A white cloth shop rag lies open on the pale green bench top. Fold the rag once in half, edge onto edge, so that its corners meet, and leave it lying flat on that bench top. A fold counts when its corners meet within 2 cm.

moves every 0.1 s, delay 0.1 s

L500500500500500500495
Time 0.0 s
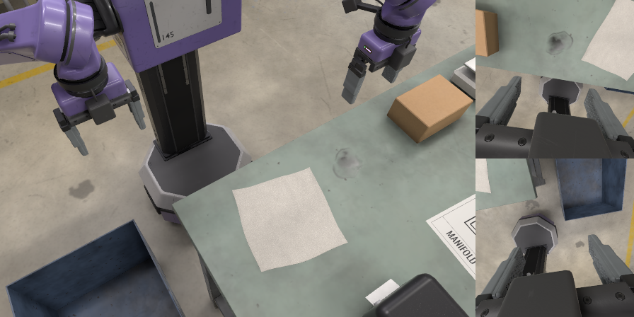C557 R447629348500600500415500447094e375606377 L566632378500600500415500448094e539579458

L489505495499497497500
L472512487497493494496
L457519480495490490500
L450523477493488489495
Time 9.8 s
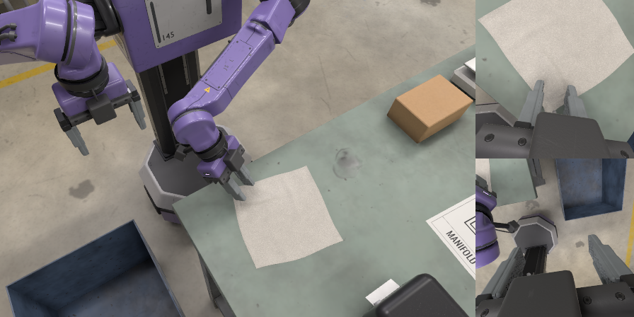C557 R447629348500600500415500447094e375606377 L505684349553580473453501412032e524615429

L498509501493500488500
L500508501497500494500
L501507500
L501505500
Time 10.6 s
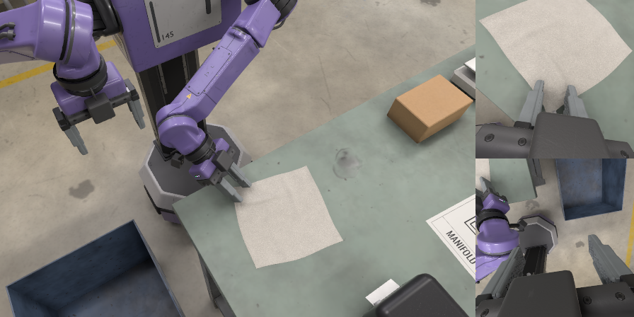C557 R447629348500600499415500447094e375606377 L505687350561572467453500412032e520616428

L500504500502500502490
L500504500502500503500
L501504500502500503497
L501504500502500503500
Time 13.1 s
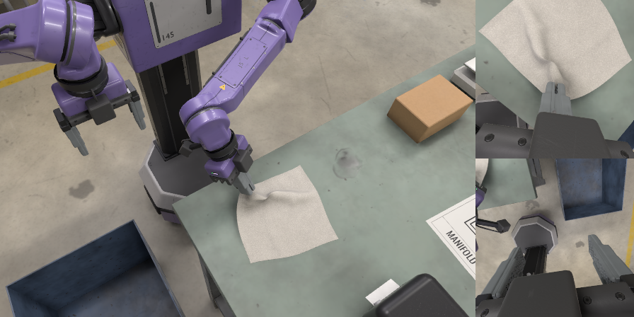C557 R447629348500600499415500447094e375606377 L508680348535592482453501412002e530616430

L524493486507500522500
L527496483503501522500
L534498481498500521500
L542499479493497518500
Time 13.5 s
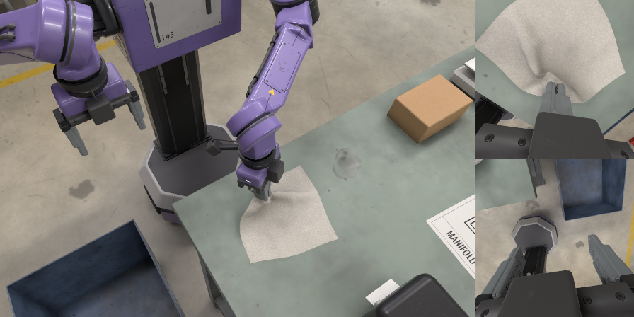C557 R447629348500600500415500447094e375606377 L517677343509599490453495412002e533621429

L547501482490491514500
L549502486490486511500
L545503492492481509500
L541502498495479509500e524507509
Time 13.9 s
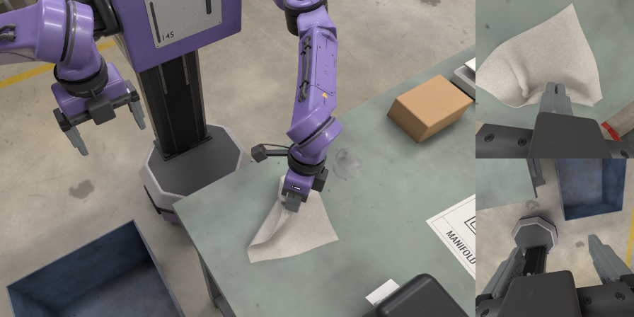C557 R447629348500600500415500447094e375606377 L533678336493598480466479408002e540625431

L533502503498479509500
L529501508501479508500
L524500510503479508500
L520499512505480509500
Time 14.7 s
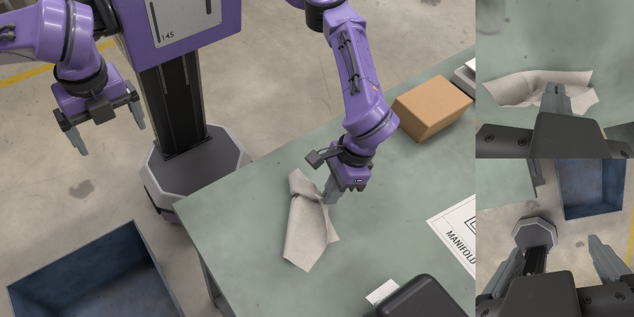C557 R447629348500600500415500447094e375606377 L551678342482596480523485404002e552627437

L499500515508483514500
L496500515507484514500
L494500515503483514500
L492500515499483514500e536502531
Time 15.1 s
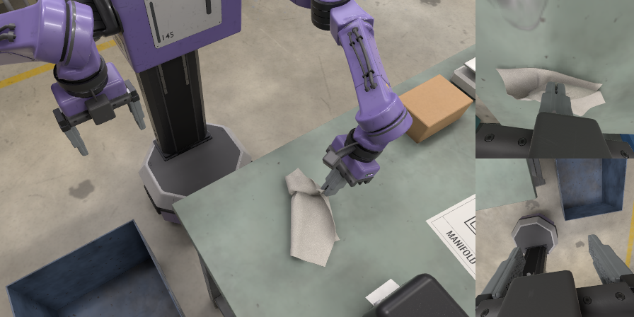C557 R447629348500600500415500447094e375606377 L551678347471594484541497409002e555627438

L490500515494482513500e542502538
L489499514492483513500e539506542
L487499513490483512500
L487500511490484511500
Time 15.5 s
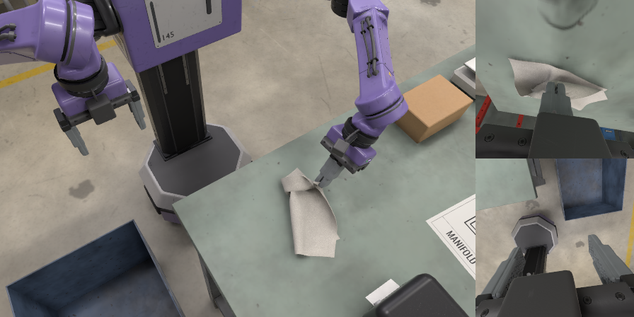C557 R447629348500600500415500447094e375606377 L548678352462588471560500420002e569627450

L490501507493489508500
hold
L498500501
L500500500
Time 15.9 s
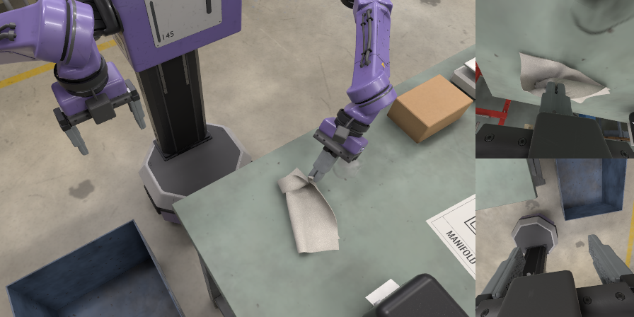C557 R447629348500600500415500447094e375606377 L544678354458581459570500428002e576629460

hold
L499499501500499500500
L493500503499493501500
L485501506498486502500
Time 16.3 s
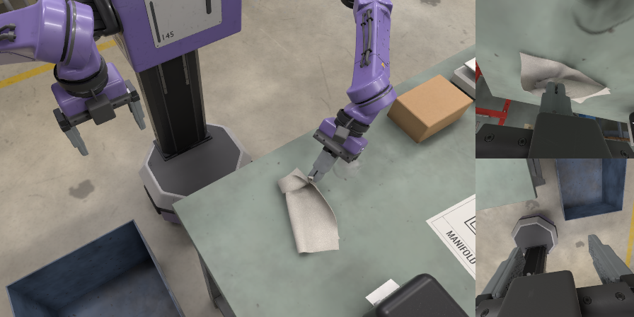C557 R447629348500600500415500447094e375606377 L544678355459581459570500429002e577629460

L478502508497482503500e505475516
L478503509496482503500e498457512
L485509508495486503500e495459508
L494515506495492503500e496475505
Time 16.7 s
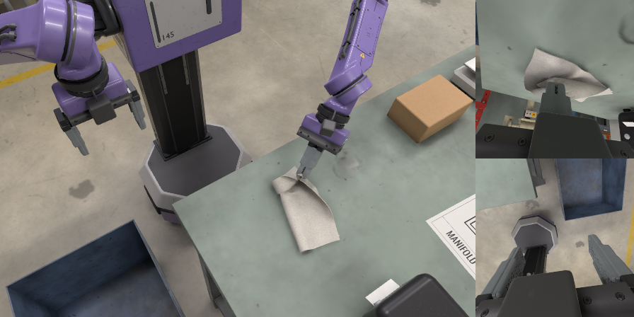C557 R447629348500600500415500447094e375606377 L537680358466578447584500446002e577617465

L500518503495497503500e499493502
L502516502496499502500
L502510501
hold
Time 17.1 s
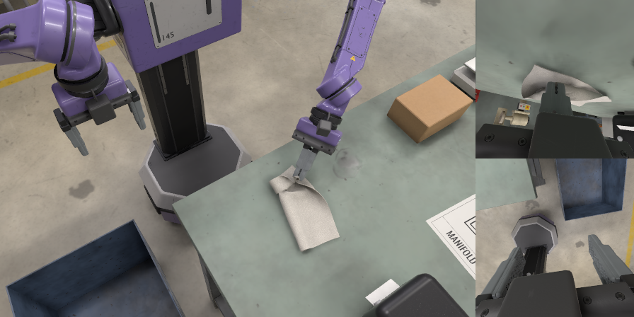C557 R448629348500600500415500447094e375606377 L537685359466574442586500449002e577615466

hold
hold
hold
L500500500500500500526
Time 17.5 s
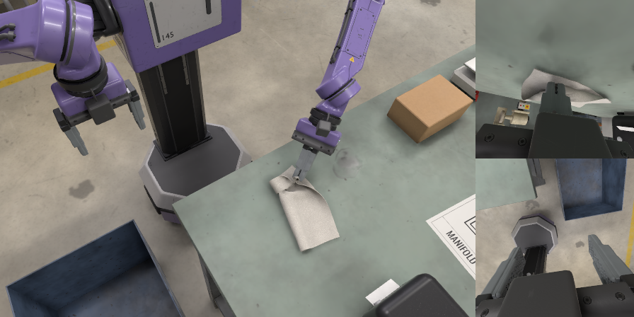C557 R447629348500600500415500447094e375606377 L537685359466574442586499449002e577615466

hold
hold
hold
L501499501500500500504
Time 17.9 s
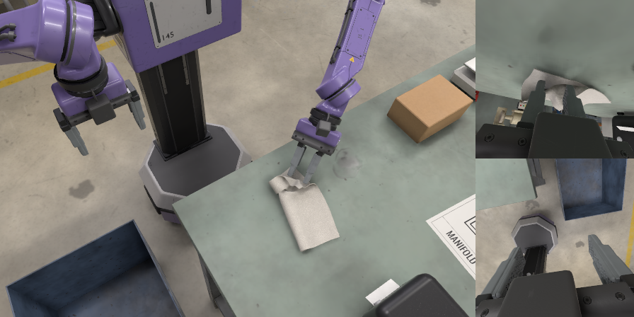C557 R447629348500600500415500447094e375606377 L537685359466574442586499449028e577615466

L504493506502500499500e499490504
L507484512505500498507e496479507
L509475516508500496500e490466507
L508470516511500494510e484460504
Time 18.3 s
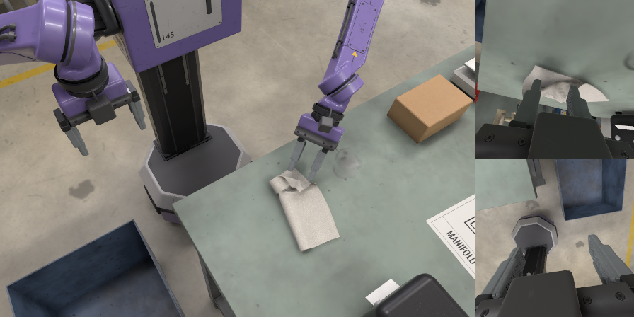C557 R447629348500600500415500447094e375606377 L539682361467576444586500449039e577612467

L507466514514500492500e476455498
L506464512517500491511e469455493
L506464510518500490500e462457488
L504466508517500490500e460463486
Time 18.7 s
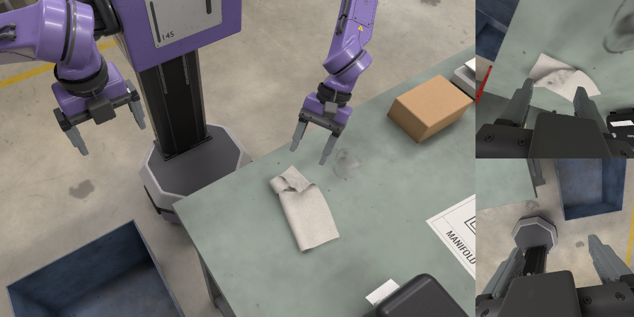C557 R447629348500600500415500447094e375606377 L542669366476589460586500449060e567594467

L502476505512500493500e470475489
hold
L501498501
hold
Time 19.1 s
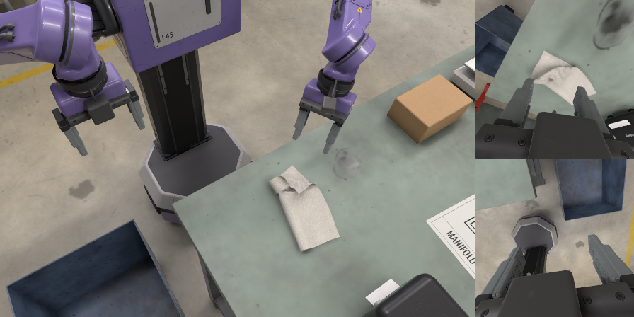C557 R447629348500600500415500447094e375606377 L542663368482594470586500449060e559587465

L501500500
L499500499500501500487
L492504492501507499500e494504487
L486510484502514497491e488508476
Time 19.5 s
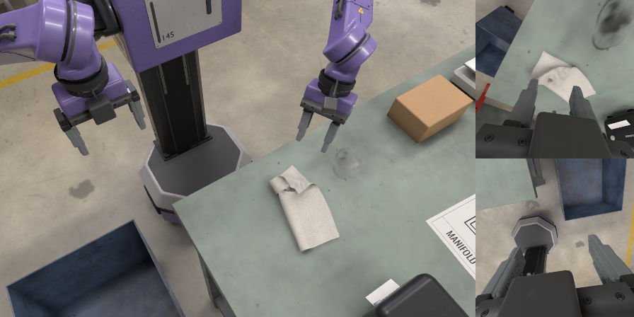C557 R447629348500600500415500447094e375606377 L542663367482594470586500448047e559587464

L481514478503519497500e482512467
L479515476503521497496e482515466
L479514477502521497500e483518467
L479513477502521497500e486524468
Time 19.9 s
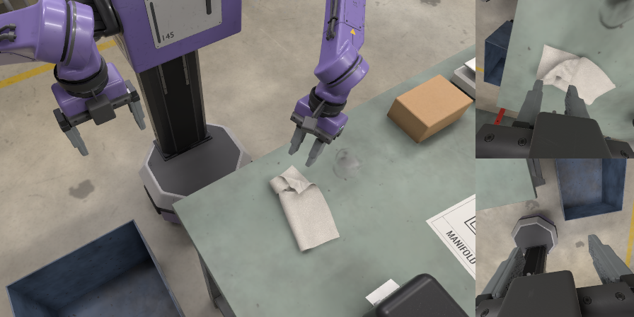C557 R447629348500600500415500447094e375606377 L534668359479595479569499428035e552593452

L480512478501521498500e486527469
L480511477501521499500e485530470
L480512477501520499500
L481514479501519500500
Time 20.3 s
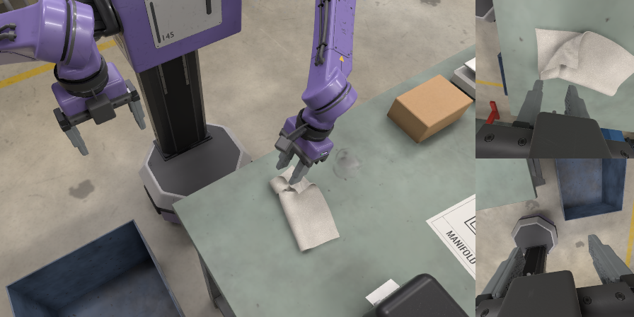C557 R447629348500600499415500447094e375606377 L528672352477596485551499414035e548600444

L487520486501513500500
L493527493500507500500
L499532498
L500532500
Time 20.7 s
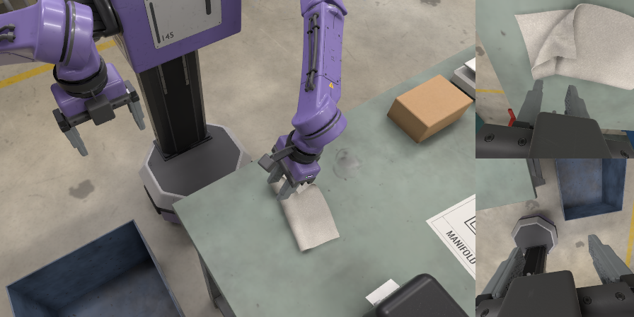C557 R447629348500600500415500447094e375606377 L523681347475596490537500407035e542612435

L500525500
L500517500
hold
hold
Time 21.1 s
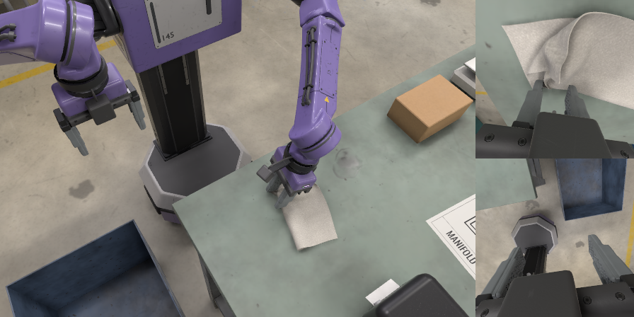C557 R447629348500600500415500447094e375606377 L523688347475596490538500407035e542614434

hold
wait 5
L500502500
L500502501500500500506
L500502502500502500500
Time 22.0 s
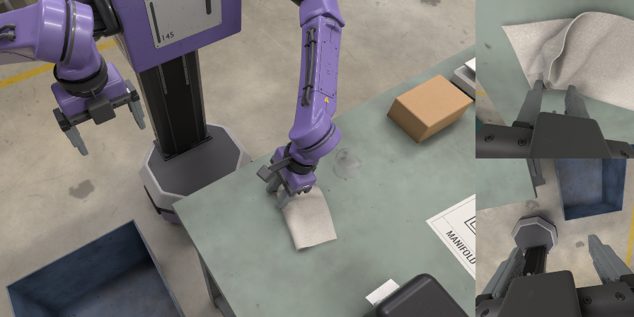C557 R447629348500600500415500447094e375606377 L523688347475596490538500407035e542614434

L500502504500505500509
L500502505500507500500
L500502506500507500506
L500502506500507500500
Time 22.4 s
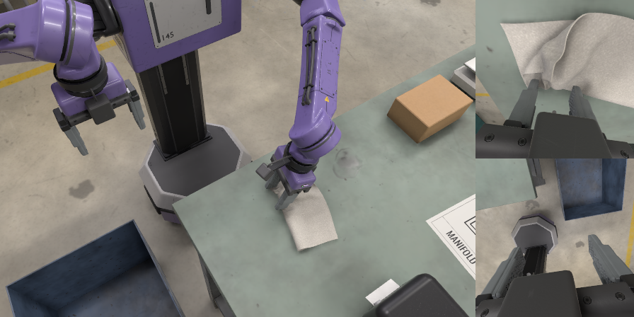C557 R447629348500600499415500447094e375606377 L523688348475596491534500406047e543614435

L500502505500507500507
L500502505500507500500
L501502505500507500506
L501502506500507500500
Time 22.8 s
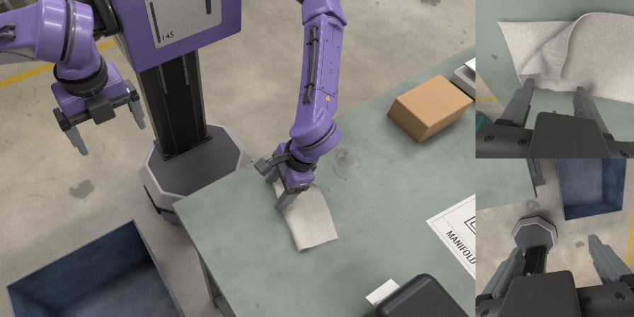C557 R447629348500600500415500447094e375606377 L523688350474596493525500403059e544614435

L502502506500506500500
L501502504500505500500
L501501502
L501495501500502500500e503500501
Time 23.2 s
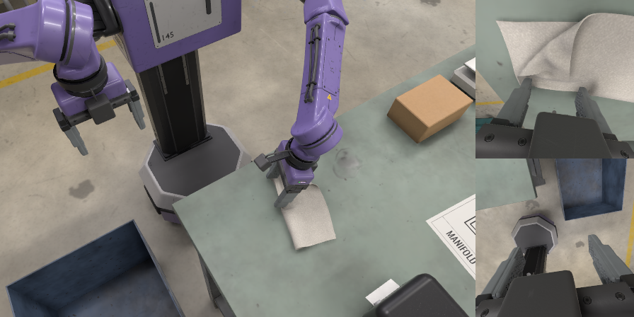C557 R447629348500600499415500447094e375606377 L524688352474596495518500402065e545614436

L501486500e503497502
L500472500
L500463500
L500469501
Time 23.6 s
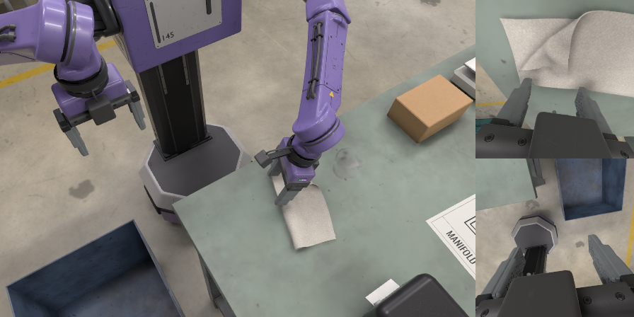C557 R447629348500600500415500447094e375606377 L524684352474596496516500401065e546613436

hold
hold
hold
hold
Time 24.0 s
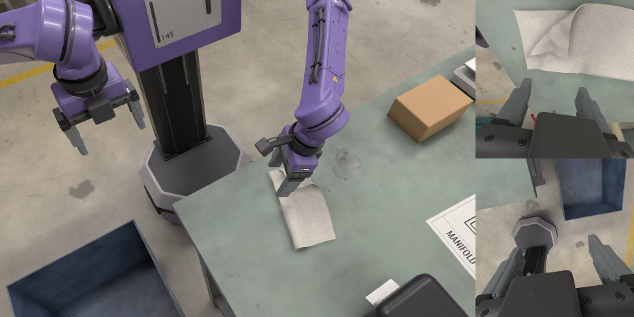C557 R447629348500600500415500447094e375606377 L524676352474596495517500401065e545609437

hold
L502501497502491497460
L506503493503481495460
L509505490504474493460
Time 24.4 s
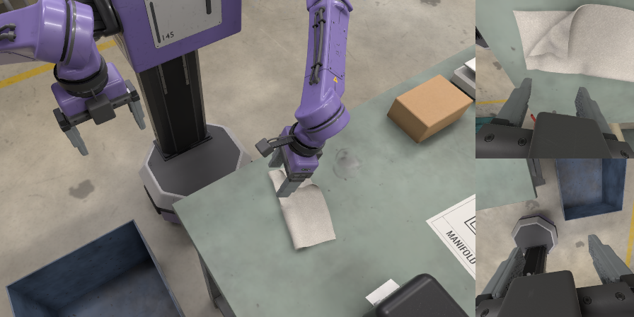C557 R447629348500600499415500447094e375606377 L524677352476597495522501402046e543609437

L509505490503472494470
L509504490502472494500
L510503490501472493500
L510504490501472493500
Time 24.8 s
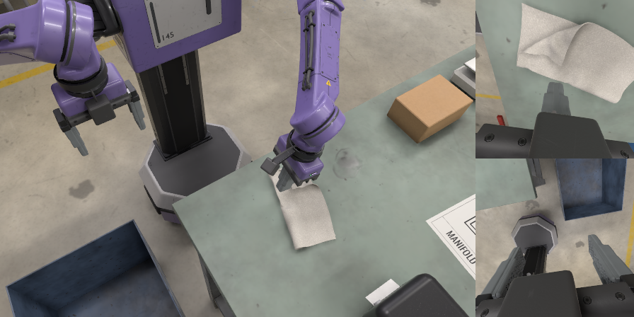C557 R447629348500600500415500447094e375606377 L527678349484598492550501413000e540608435

L509506492501472494500e488503494
L506512496503474495500e490509493
L504518500506477496500e486514492
L503520503505485498500e488510494
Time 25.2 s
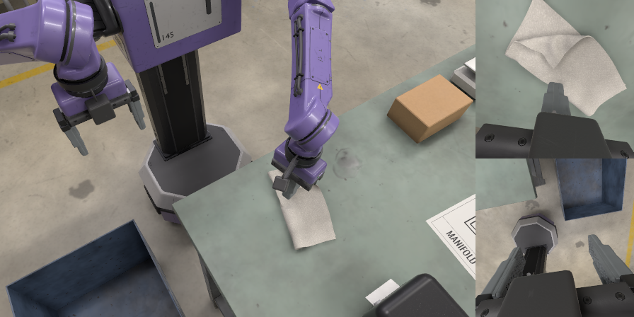C557 R447629348500600500415500447094e375606377 L530680346494599491576498435000e535610433

L502516505
L503510508
L505504512500500500500
L507501516
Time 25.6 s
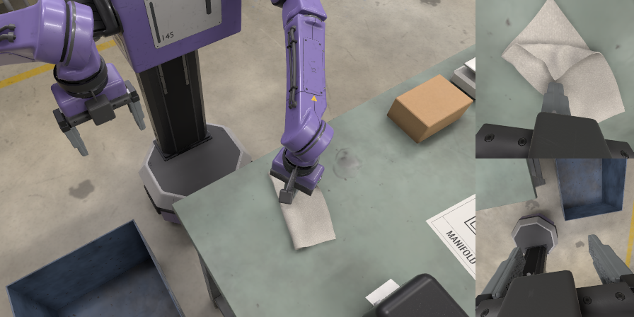C557 R447629348500600500415500447094e375606377 L531686347497600495584499446000e532611432

L508500519
L508500521
L508500523
L509499524e503476514
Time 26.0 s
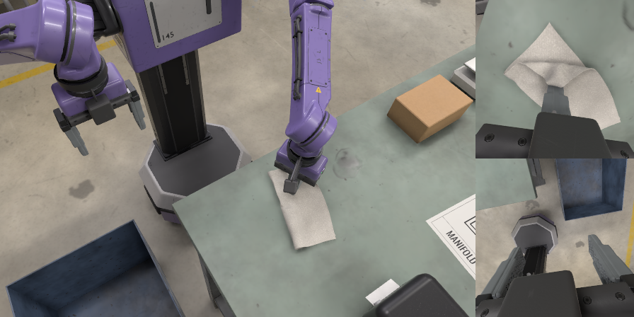C557 R447629348500600500415500447094e375606377 L534687353497600494584499446000e536604436

L510499524e501477514
L510499524e498478513
L510500523e499481513
L510500523e499482512
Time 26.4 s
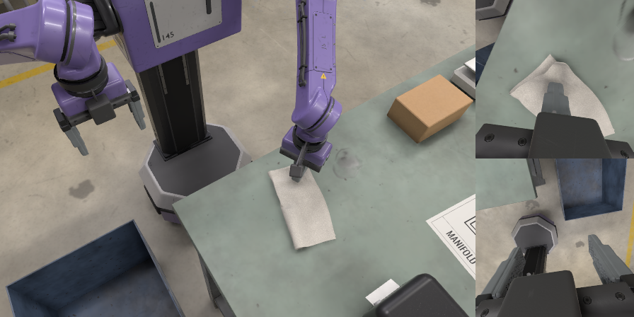C557 R447629348500600500415500447094e375606377 L537687361497600494584499445000e537596441

L509500522e498484512
L509500522e497484511
L508499521
L508492520498500501500
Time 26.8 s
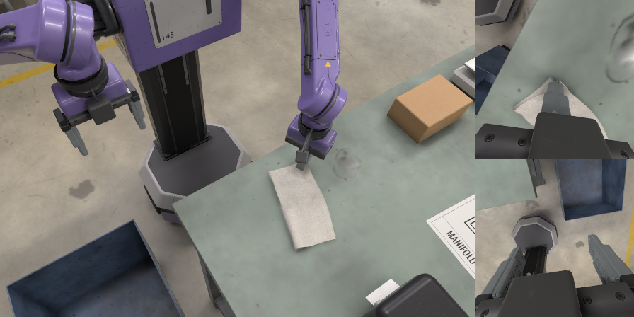C557 R447629348500600500415500447094e375606377 L541687370497600494584499446000e536589446

L507484518495500502530
L507470516493500503500
L505458513492500503540
L504448509493500503531
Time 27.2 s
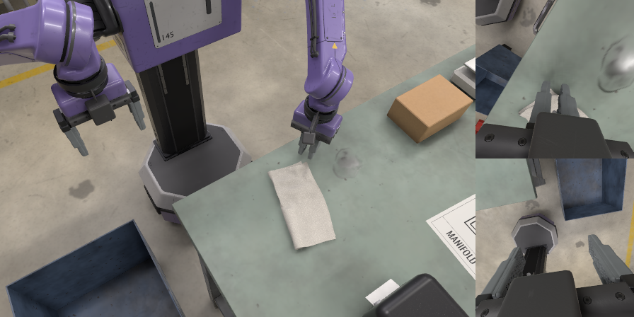C557 R447629348500600500415500447094e375606377 L544682376495599489584498446029e538583452

L502448506495500502500
L501463504497500502500e503489521
L500482502e503496511
Le503500503
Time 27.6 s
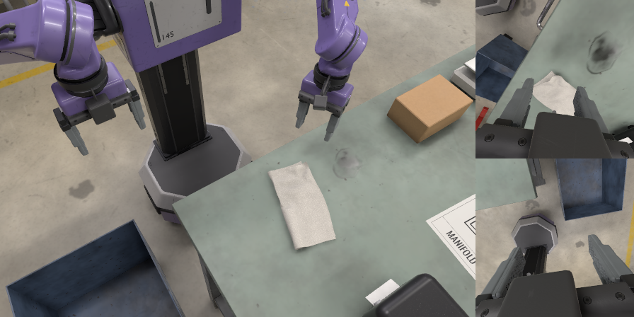C557 R447629348500600500415500447094e375606377 L545664378492598482584497446060e539575464

hold
hold
hold
hold
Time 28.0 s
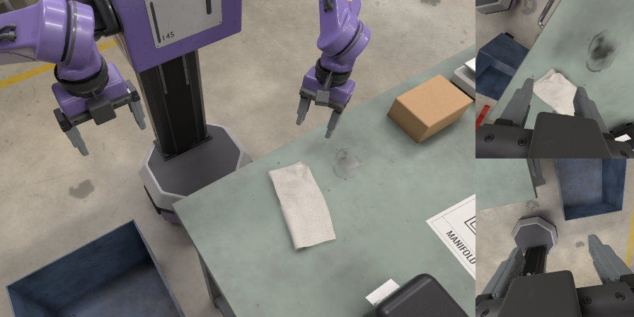C557 R447629348500600500415500447094e375606377 L545664379492598482584497446060e540575465

hold
hold
hold
hold
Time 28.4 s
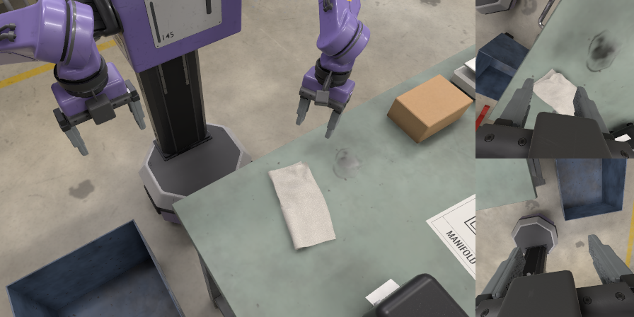C557 R447629348500600500415500447094e375606377 L545664379492598482584497446060e540575465

hold
hold
hold
hold
